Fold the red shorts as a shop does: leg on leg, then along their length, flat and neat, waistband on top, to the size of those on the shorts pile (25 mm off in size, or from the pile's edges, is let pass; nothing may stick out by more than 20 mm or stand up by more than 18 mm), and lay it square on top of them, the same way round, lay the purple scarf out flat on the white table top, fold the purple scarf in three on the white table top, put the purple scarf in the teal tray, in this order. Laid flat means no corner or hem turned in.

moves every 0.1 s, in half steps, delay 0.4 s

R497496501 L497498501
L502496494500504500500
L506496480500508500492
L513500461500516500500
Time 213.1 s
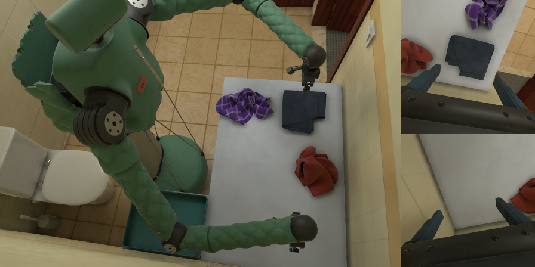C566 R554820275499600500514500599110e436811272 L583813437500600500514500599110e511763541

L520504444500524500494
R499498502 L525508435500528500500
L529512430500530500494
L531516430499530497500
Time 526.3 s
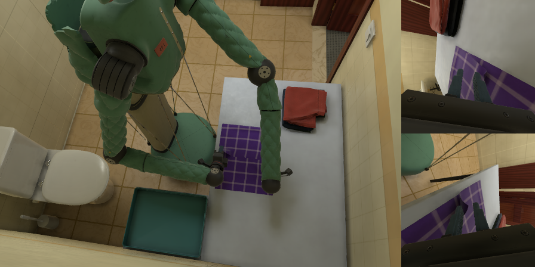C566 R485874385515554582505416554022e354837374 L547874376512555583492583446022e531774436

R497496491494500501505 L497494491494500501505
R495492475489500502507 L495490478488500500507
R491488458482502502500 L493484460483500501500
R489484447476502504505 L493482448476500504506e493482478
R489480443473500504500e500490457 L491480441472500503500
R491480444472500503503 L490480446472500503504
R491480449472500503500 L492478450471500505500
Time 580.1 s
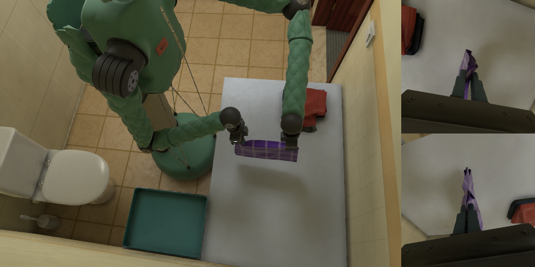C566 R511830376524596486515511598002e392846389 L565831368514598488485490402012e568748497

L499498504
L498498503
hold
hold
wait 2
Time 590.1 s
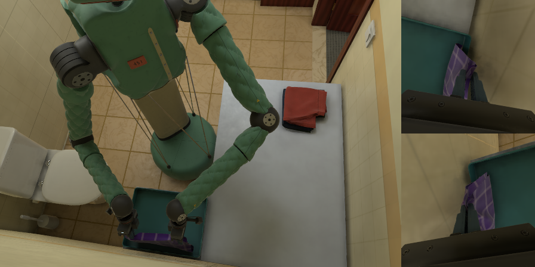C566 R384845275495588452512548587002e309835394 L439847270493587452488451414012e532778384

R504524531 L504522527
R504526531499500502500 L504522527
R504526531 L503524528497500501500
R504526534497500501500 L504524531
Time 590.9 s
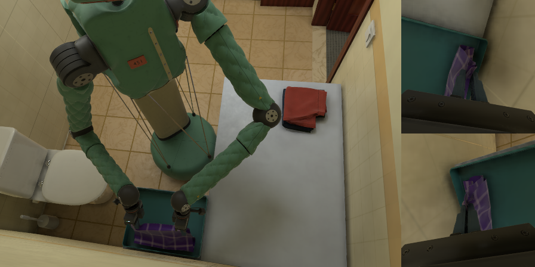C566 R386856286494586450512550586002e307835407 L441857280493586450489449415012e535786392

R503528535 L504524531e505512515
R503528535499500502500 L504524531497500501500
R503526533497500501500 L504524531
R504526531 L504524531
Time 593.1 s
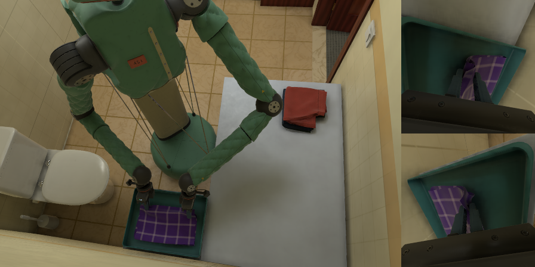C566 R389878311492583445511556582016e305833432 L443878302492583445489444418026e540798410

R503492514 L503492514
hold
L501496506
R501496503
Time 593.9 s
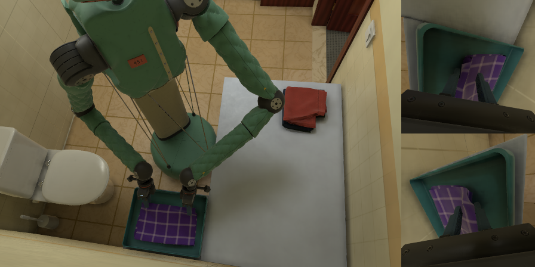C566 R390876315491582443512557581026e306833436 L444877306492581443488442419034e543799414

R500478526503498499506 L504476524
R501468532506498499500 L505464529507498500500e519478496
R503460528509500497507 L502458530510498499503
R504456519517500497500 L501454520516500498500
R503458509521500497505 L500456512523500498505
R502460501523500498500e524516463 L498458506524500496500
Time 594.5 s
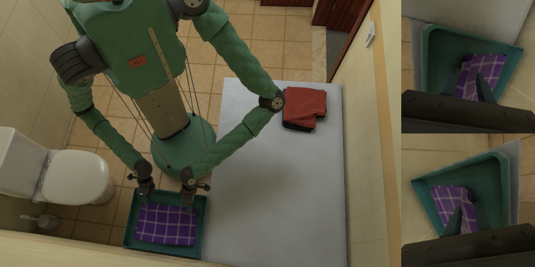C566 R390874317491582444511557582026e305832438 L444875308492582444488443419034e544798414

R499464497523500498500 L499462504522500495500
R500472500518500498500 L499468504518500498500
R500478500511500498500 L501476503513500499500
R501488503 L502488504
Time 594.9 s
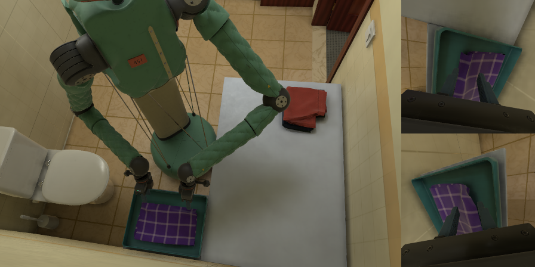C566 R390866321494588453512547587038e305833436 L445866312493588453488453413039e547792410

R501494503502500501505 L502494504502500501504
hold
hold
R499498502500500500497 L500496500500500500497
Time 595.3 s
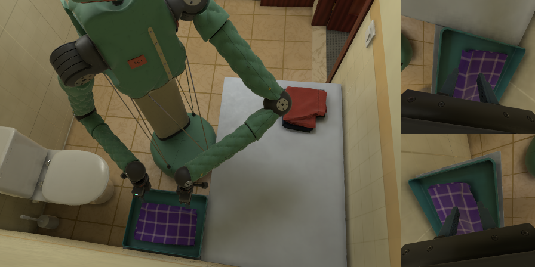C566 R390861320495594465513535593038e308835430 L444860313495594465487465407039e547787405

hold
hold
L499498504
hold
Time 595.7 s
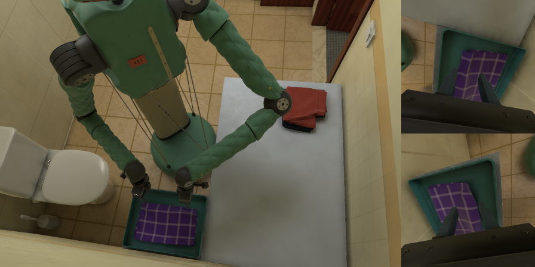C566 R390860321495594466513535593043e308835430 L445860313495594466487466407043e547786404

hold
hold
hold
L502498501
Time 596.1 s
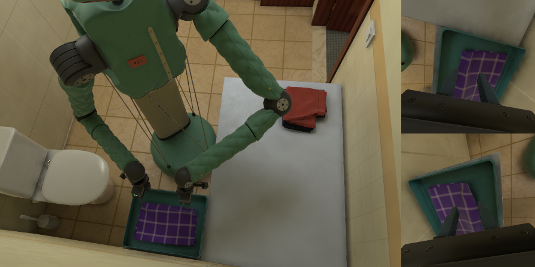C566 R390860320495594466513534593040e308835430 L445859312495594466487466407040e547786404

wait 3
R498498496501500498497 L501500496501500498503
R494502487503500499490 L502504487504500498492
R491504477507500500500 L501508477507500500500
R489506469510500499495 L501514469510500499489
R489512466511500498500 L502516468511500498500
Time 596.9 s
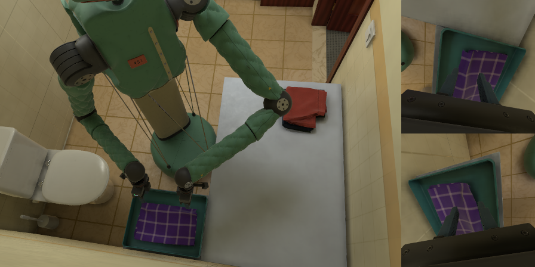C566 R390860320495594466513534593040e308835430 L445860312495594466487466407040e547786404

R489514469513502499494 L502518468511500498494
R490514472513500499500 L502518471511500498500
R490514472511500498494 L503520473511502498494
R490518475511500498500 L505520474511500498500
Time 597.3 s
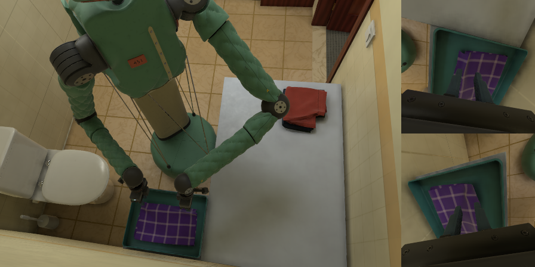C566 R388862315496595471513530595026e309836425 L445862307496596471487471405025e544786400

R491520480511500498497e521508468 L504520476510500499497
R490522482510500499500 L501522479510500499500
R491524485510500499500 L502526482510500499500
R493528486510500499500 L501530484510500499500
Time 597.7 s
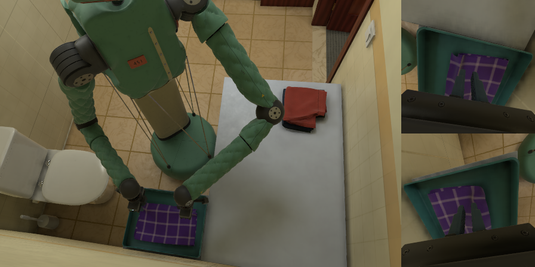C566 R386866308497598480514521597014e311837417 L445867300497598480486480403013e538785394

R494532487510500499497 L502534487511500498500e461504475
R495532492510500499500 L501530491509500497500
R497530498510500499500 L502526497508500498503
R500522507508500498500 L501520506507500500500
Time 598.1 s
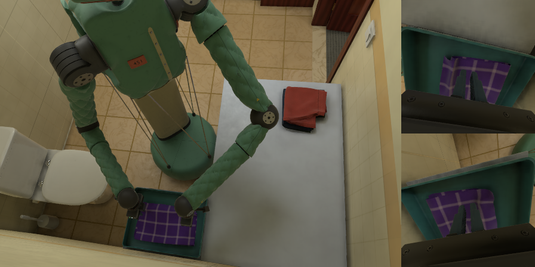C566 R384871304498599488514512598011e313838413 L446873295498599488486488402010e532786389

R502518516506500499500 L502516516506500499495
R501512520504500498500 L505510522506500499500
R502506523503500499500 L505502525
R504500524 L505498522
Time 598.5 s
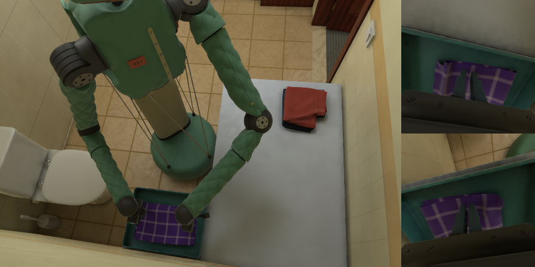C566 R383879301499600496514504599005e315838409 L446880292499600495486495401013e525787386

R504498527 L504498524
R504496527 L504498524
R505496529 L504496527
R505498529e510502518 L505498529
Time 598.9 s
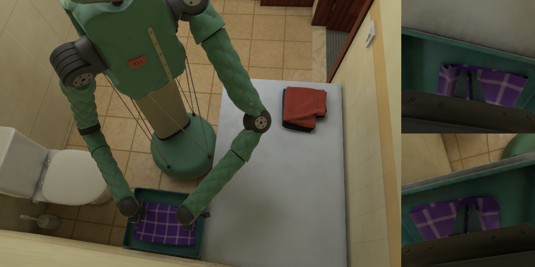C566 R383882305500600499514501599005e315839411 L447883296500600499486499401007e525788387

R505498529 L503498528
R505496525 L503498521
R503496517 L503496517
hold
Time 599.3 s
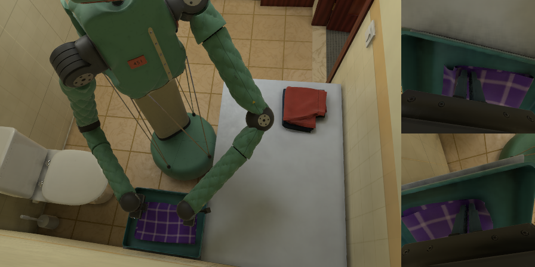C566 R384882310500600499514501599005e314838415 L447883301500600499486499401007e529789390

R499498504
hold
hold
hold
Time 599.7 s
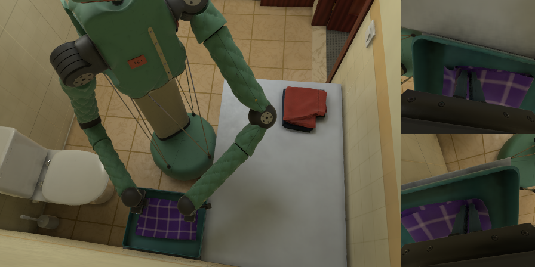C566 R385882315500600499514501599005e314838420 L448883305500600499486499401007e531789392

R501498503 L501500503
R501500503 L501502503
R501502503 L501502503
R499502502 L501502503500500500497
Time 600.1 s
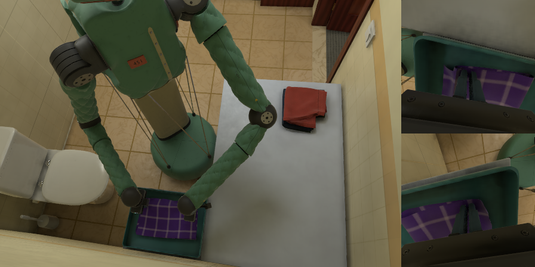C566 R384882315500600500514501599005e314838420 L448883305500600499486499401007e531789392

R499502502
R501502503 L501502503
R501502503 L501502503500500500505
R502502501
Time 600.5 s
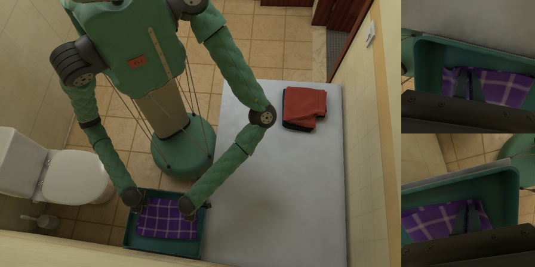C566 R385883315500600499514501599005e314838420 L448883305500600499486499401007e531790392

hold
R501502503
hold
hold
